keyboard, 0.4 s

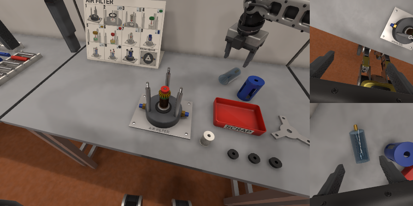R 330 293 478, 20 97 15, 60 0 -80, 74. L -204 109 233, 0 100 0, 100 0 -9, 110. Base. Head 5 50. Camera 423, 0 77 64, 100 0 0

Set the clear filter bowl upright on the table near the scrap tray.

R> d8 f30 w6 e1
